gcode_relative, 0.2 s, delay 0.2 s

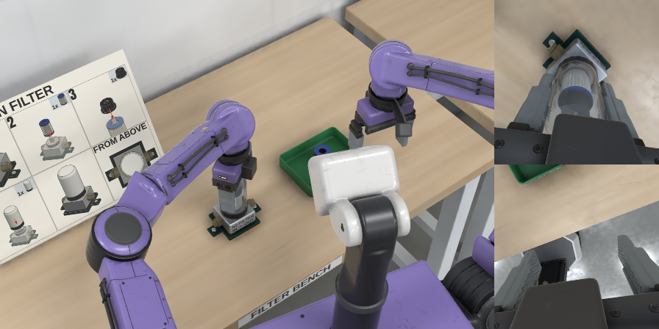R 459 -298 203, 0 0 -100, 0 -100 0, 94. L 552 -29 86, 0 0 -100, -73 69 0, 56. Base. Camera -368 321 1300, 61 -25 -75, -40 -92 -2

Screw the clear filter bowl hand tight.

T2 G91 G1 X0.6 Y-0.1 Z0.6 A0.1 B0.0 C1.6 S74.8
